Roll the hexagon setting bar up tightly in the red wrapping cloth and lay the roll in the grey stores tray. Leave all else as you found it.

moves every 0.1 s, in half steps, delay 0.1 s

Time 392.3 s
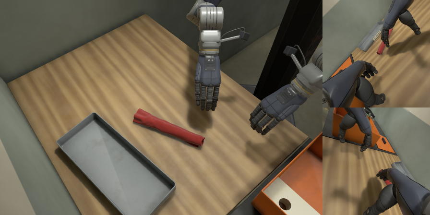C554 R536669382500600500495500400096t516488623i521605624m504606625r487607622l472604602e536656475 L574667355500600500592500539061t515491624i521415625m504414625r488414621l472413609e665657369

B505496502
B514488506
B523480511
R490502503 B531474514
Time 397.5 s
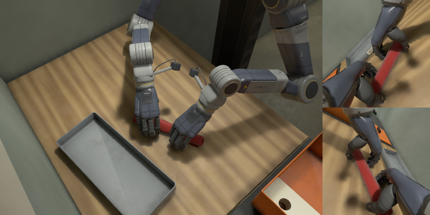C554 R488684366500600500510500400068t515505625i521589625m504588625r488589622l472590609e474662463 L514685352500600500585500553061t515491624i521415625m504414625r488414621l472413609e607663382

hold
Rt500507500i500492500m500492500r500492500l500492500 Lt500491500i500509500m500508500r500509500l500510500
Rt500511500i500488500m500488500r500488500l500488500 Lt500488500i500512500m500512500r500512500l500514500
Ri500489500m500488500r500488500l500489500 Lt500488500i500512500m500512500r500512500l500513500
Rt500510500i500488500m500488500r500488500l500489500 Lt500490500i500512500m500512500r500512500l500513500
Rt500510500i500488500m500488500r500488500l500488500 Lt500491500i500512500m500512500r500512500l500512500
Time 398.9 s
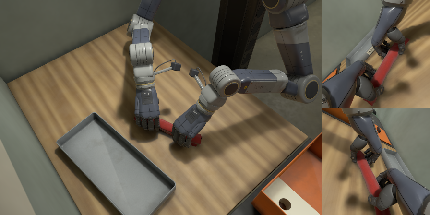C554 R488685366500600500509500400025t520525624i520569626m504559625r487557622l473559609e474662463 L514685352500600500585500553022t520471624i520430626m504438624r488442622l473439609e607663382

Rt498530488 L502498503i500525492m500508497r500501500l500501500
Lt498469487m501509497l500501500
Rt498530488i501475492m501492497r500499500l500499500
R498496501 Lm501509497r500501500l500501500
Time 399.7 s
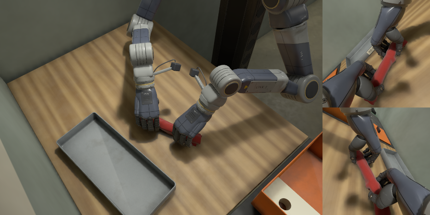C554 R488685365500600500509500400018t522530623i521568626m504559624r488555622l473557609e474662463 L514685352500600500585500553020t522470623i520430626m504439625r488443622l472441609e607663382

Rt496526490i499477493 L504498502
R495496504t496526491m500493498l500499500
Rt496525491i499477493
R494496505 L503498500t496470488
Rt496524492r500499500
R494498505t496523493i499478494 L506498501
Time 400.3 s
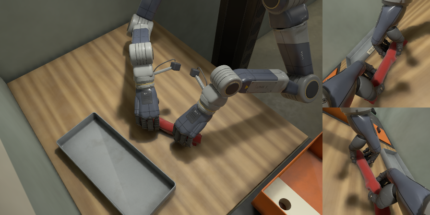C554 R488684366500600500509500400018t523530623i521569627m504558625r488555622l473556609e474662463 L514685352500600500585500553020t523469623i522430626m504439625r488443622l472441609e607663382

Rt495522493m501494498
R492486503t495521493i499479494 L504486499t496471488i498526492l500501500
R492466503l500499500 L504468499t496472489
R492450503t495519494i500479495m500494498 L504450499
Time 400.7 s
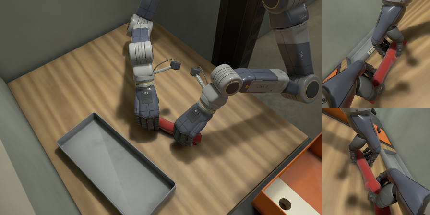C554 R488683366500600500509500400018t523530624i521569627m504559625r488554622l473556609e474662463 L515683352500600500585500553019t524469623i521429627m504439625r488443622l472442609e607663382

R494440505i500480495 L504438499r500501500
R494434505 L504432499t495474490
R494434505t494517495r500499500 L503432500i500525493e489468450
R494440505t494516495i499480495m501495497 L503440500t495476491i500524493m500508497e490468455
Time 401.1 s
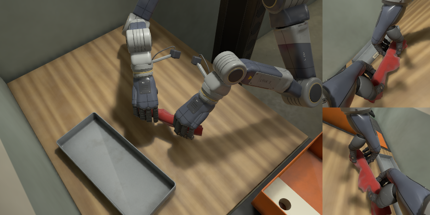C554 R488670366500600500509500400018t523530624i521569627m504558626r488554622l473555609e471658458 L515670352500600500585500552018t524468623i520430626m504439625r488444622l472442609e605659374

R494450505t494515496i499481496m501496498 L504450499e491474466
R494466505 L504464499
hold
R494494505t494515496i500482495 Lt494477491
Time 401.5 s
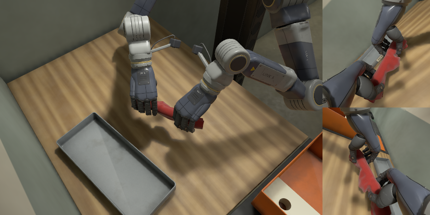C554 R488662366500600500509500400019t523529624i521569627m504558625r488553622l473555609e468654454 L515662352500600500585500552018t524467623i520430626m504439625r488444622l472442609e603653367

Rt493514496
R494496505t493513497i500483496 Lt494478492i501524494
Rt493512497
Rt493513497
Lr500501500l500501500
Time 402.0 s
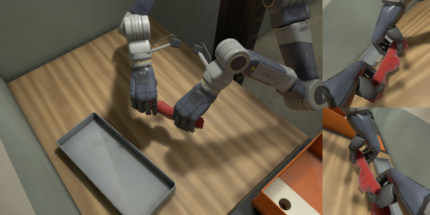C554 R488662366500600500509500400020t523529624i521568627m505558625r488553622l473555609e468653454 L515662352500600500585500552018t525468623i521430627m504440625r488444622l472442609e602653366

L503496500t493478493i499523494
Rt493513497i499484496l500499500 Lt493479493i499522494m500506498
Rt493512497m500497499 Lt493480493
Rt493511497i499485496 Lt493481494i500521495
Lt493483495i500520495m501505498
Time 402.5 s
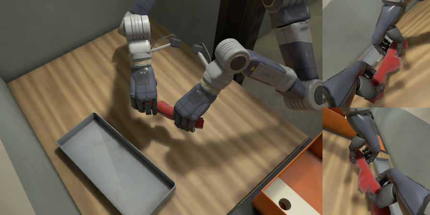C554 R488662366500600500509500400020t523528625i521568627m505558625r488553622l473555609e468653454 L515662352500600500585500553018t524468624i520430627m503440625r488445622l472443609e602653366

R492496503t493510498 L502496499t493484495
R478496495500502500500 L487496487500504500500t493485495i500519495r500501500l500501500
R461498483500506500500t493512497 L467496470500508500500
R440500469498510501500 L446498454498512501500t492485496
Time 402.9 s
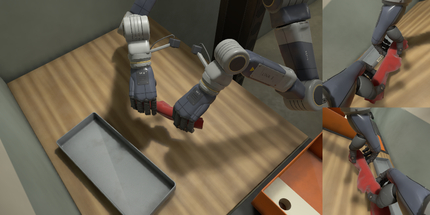C554 R487661365500600500509500400020t523528625i521568627m504558625r488553622l473554609e468653454 L513662351500600500586500552018t525469624i521430627m504440625r488445622l472443609e601653365

R427500458498514501500t493511497i500486497r500499500e480472485 L429500442498514501500t493484495
R420498456500516500500 L422498437498516501500t493483495i500519495
R420498456500516500500 L421496438498516501500e443456460
R421498455498514501500 L421496438498516501500e439454464
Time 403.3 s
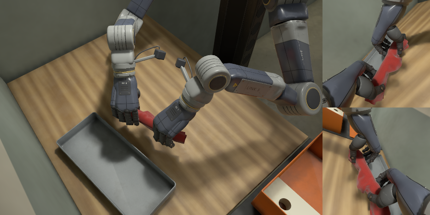C554 R473662356500600500499500400020t522528625i521568627m504558626r488552622l473554609e465647450 L498663339501600500590499543019t524470624i521431627m504441625r488446622l472444609e591646357

R421498455498514501500 L421496435500516503500i499519495e432456472
R423500457498516501500 L421498435500516503500e428458480
R423502457498516501500 L422502437497516502500e423456487
R435514462498510501500 L435514447497512502500t493483495
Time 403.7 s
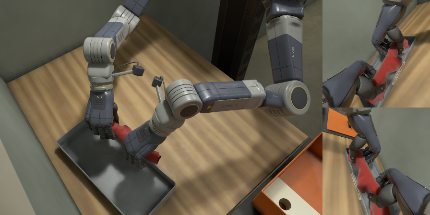C554 R457663345501600500487501401020t522527625i521568627m504558626r488552622l473554609e463639443 L480663326501600501595498533019t524470624i521431627m504441625r488446622l472444609e576636351

R449530471498506501500 L454528457497508502500
R463542478 L470540468
R472548484 L480546475
R486546496 L494544487
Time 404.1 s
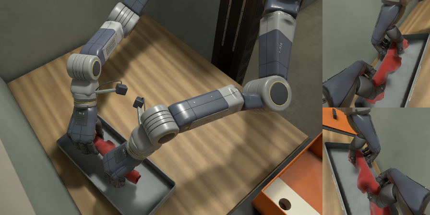C554 R446670336501600500481501402021t522527625i521568627m504558626r488552622l473554609e465633437 L468670316501600500596499527019t524470624i521431627m504441625r488446622l472444609e564632351

R497538510 L506538501
R506530518 L513528510t493483495
R511522524 L520518515
R513514526 L521512517
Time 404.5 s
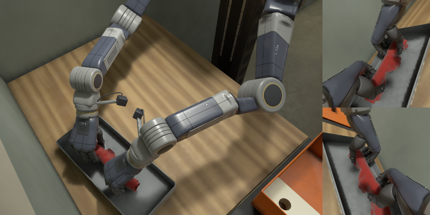C554 R446679336500600500481500402021t522527625i521568627m504558626r488552622l473554609e466636438 L467680316501600500596499527019t524470624i521431627m504441625r488446622l472444609e563636354

R513512526 L521510517
R511510524 L520508515i500518495e520510500
R509508521 L518506514t493484495
R504504515 L513500507
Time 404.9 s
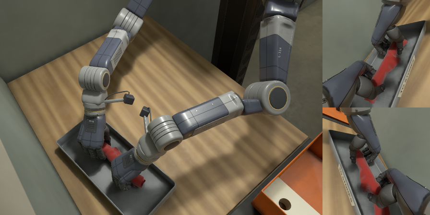C554 R449683340500600500481500402021t522527625i521568627m504558626r488552622l473554609e467642442 L471683320500600500596500527019t524470624i521431627m504441625r488446622l472444609e568640354

R499500511 L507498502t493483495
hold
Li500519495
L501498502500500500500
hold
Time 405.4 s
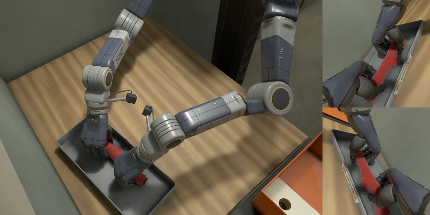C554 R450683341500600499481500402021t522527625i521568627m504558626r488552622l473554609e467644444 L472683321500600500596500527019t524470624i521431627m504441625r488446622l472444609e570641355

L502498503
hold
L500498503500500500500
hold
L502498503t493482494
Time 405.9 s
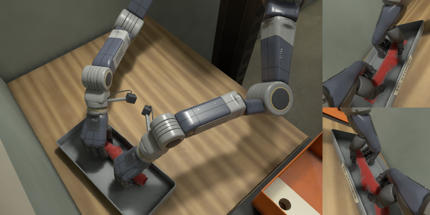C554 R450683341500600500481500402021t522527625i521568627m504558626r488552622l473554609e467644444 L472684321500600500596500528019t524470624i521432627m504441625r488446622l472444609e570641355

hold
hold
R495496507t494509498i500488497m500499499r500502500l499502500 L504498499t495485496i499516496m500502499r500498500l500498501
R493496508t494500499i500498498m499509500r500509501l498510502 L508496497500504500500t493497499i500505498m500493500r499487501l498488502
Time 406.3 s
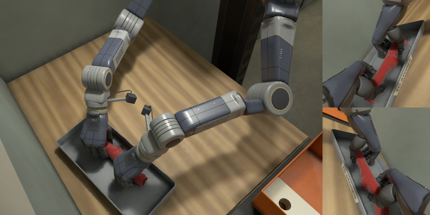C554 R450683341500600500481500402021t522527625i521568627m504558626r488552622l473554609e467644444 L472684321500600499596500528019t524470624i521432627m504441625r488446622l472444609e570641355

R492498509t493488500i500510499m500516500r500521501l499522502 L509496495t491513501i500491499m500481501r499476501l499479502
R491498512t494484499i500515498m500520500r500524500l501524500 Lt491519500i500486498m500477500r500474500l500476500
R495496509t495484499i500514498l501519499 L504496499t493519499i500487498l501483499
R498498507t498491500i500510499m500511500r500510499l502510498 Li500490499r501491499l502490498
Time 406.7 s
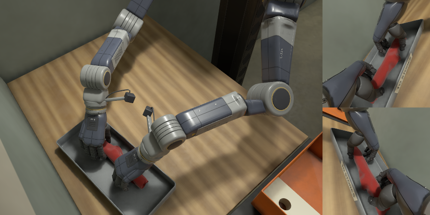C554 R449683342500600500481500402042t516518625i521577626m504572626r487570623l471574611e466644444 L473683320500600499596500527041t517480625i521423626m504425626r487425623l471424611e570641355

Rt499497500i500503500r500508499l501506499 Lt500504500i500497500
Rt500501500i500499500 Li500501500
R500498503
Rr500501500 Lt500499500
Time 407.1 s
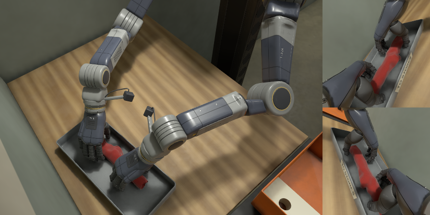C554 R448683343500600500482500402060t514509624i521585625m504583625r487583621l473585610e466644444 L473683320500600500596500527060t515491624i521415625m504417625r488416622l473415609e570641355

Lt500499500
R502494503 L502494503
R502480503 L502480503
R500464503 L501462502
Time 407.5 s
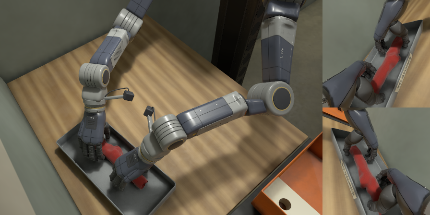C554 R449682343500600500482500402058t515510624i521584625m504583625r487584621l473586610e466644444 L473683320500600500596500527058t515490624i521417625m504417625r488416622l473414609e570641354

R500448503 L500448503
R501438504 L501438504
R506436508 L506436508
R509442511 L509440511
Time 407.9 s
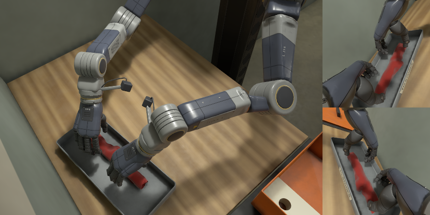C554 R449671343500600500482500402058t515510624i521584625m504583625r487584621l473586610e464641443 L473671320500600499596500527058t515490624i521417625m504417625r488416622l473414609e570637352

R509454511 L509454511e504480489
R509468511 L507468509
R505482506 L506484508
hold
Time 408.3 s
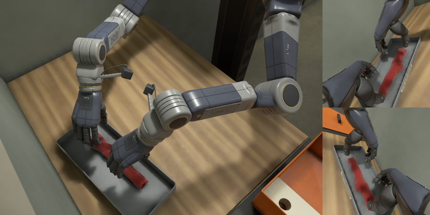C554 R450662345500600500481500402058t515510624i521584625m504583625r487584621l473586610e463639443 L475662322500600499596500527058t515490624i521417625m504417625r488416622l473414609e571633350

hold
hold
R501514494t500496501i500503501m500504500r500503500l500504499 L491514502t500504500i500496500m500496500r500496500l500496500
R499532488r500504500 L483530501
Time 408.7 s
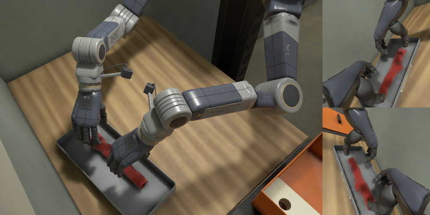C554 R450662345500600500482500402058t515510624i521584625m504583625r487584621l473586610e463639443 L475662322500600500596500527058t515490624i521417625m504417625r488416622l473414609e572633350

R496546485t500497500i500503500 L479544499
R496548485 L480548498
R500542490m500501500 L486544501
R499536496 L494536502
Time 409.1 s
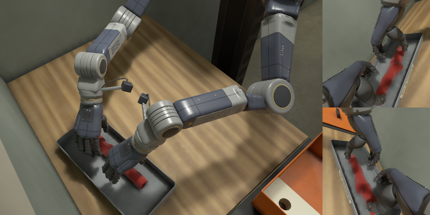C554 R449672341500600500482500402065t514507624i521587625m504587625r487588621l473589609e465639442 L470672321501600500596499526065t515494624i521413625m504413625r488412622l473410609e568636352

R500534500 L497534502
R501534502 L500532503
R500530503 L501530502
R500524503 L501526502e500504503
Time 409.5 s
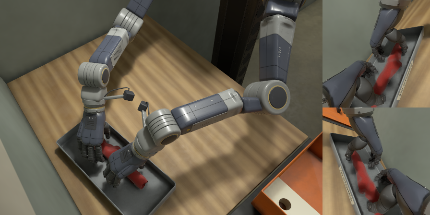C554 R449680340500600500482500402066t514507624i521587625m504587625r487588621l473589609e467642442 L470680321500600500596500526066t515494624i521413625m504413625r488412622l473411609e567639354

R501514502 L500514503
R502504503
hold
hold
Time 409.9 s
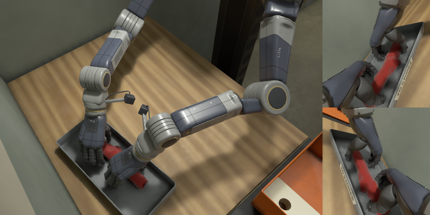C554 R449683340500600500482500402066t514507624i521587625m504587625r487588621l473589609e467643442 L470683321500600500596500526066t515494624i521413625m504413625r488412622l473411609e567640355

L501498502
hold
Rt501509500i500491500m500492500r500491500l500490501 Lt500491500i500510500m500508500r500508500l500507500
Rt501512500i500487500m500488500r500488500l500486501 Lt500487500i500513500m500512500r500512500l500511500
Rt500512500i500488500m500488500r500488500 Lt500488500i500513500m500512500r500512500l500510500
Rt500510500i500488500m500488500r500488500l500490500 Lt500489500i500512500m500512500r500512500l500510500
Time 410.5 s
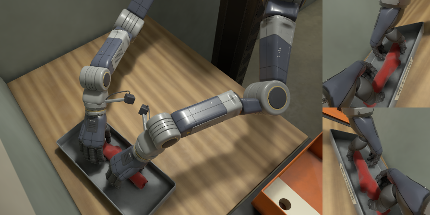C554 R449683340500600500482500402048t515515624i521578625m504579626r487579621l473578610e467643442 L470683321500600500596500527047t515485624i521423625m504422625r488421622l473420609e567640355

Rt500509500i500488500m500488500r500488500l500490500 Lt500490500i500511500m500512500r500512500l500511500
Rt500510500i500489500m500492500r500490500l500491500 Lt500490500i500510500m500510500r500511500l500510500
Rt499498499i500499499m500494499r500495500l500495499 Lt499502499i500500499m500505500r500505500l500504500
Rt499509498i499491498r500495500l500495499 Lt499491498i500507499r500505500l500505500
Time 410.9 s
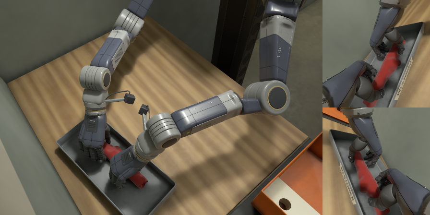C554 R449683340500600500481500402036t516519625i521573627m504566626r487565621l472567610e467643442 L470683321500600500596500527034t516481625i521428626m504435625r488435622l473432610e567640355

Rt500523494i499483496m500494498r500495500l500496500 Lt500477494i500514496m500504498l500505500
Rt502535489i499477494m500492497 Lt502464489i499520495m500507497
Rt502537488i500476493m500492497 Lt502463488i499522494m500508497
Rt500534488 Lr500501500
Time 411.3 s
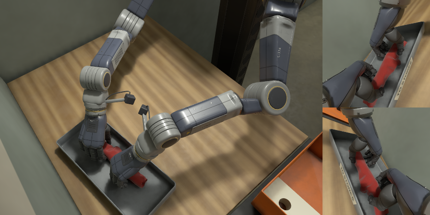C554 R449683340500600500481500402029t520524624i520573626m504563625r487560621l472563609e467643442 L470683321500600500596500527027t519475624i520428626m504437624r488438622l473437610e567640355

Ri500476493 Li500523494
Rt496529489i500475493m501491497r500499500l500498500 Lt498470488i500524493m501509497r500502500l500502500
Rt496529489i500474493 Lr500502500
R501498504r500498500l500498500 Lt497473489i501524493r500503500l500503500
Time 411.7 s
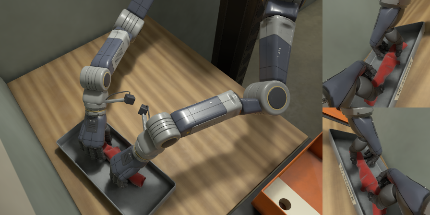C554 R449683340500600500481500402024t524528623i521572626m504562625r487559621l472561609e467643442 L470683321501600500596500527023t522471623i519429626m504437625r488440622l473438610e567640355

Rt495528490m500491497r500498500l500498500 L504496502t496475491i501523494m501509497
R499500506t494525491i499476493r500497500l500498500 L506498501t496477492i501521494m501508497
R498500507t494522493i499477494m500492498 L506498498t495479493i500521495m500508498
R495500509t493520494i499479495m501493498l500499500 Lt494481494i500519495m500507498r500501500l500501500
R493500511t493517495i500480495m501494498 L508498497500502500500t493483495i500518496
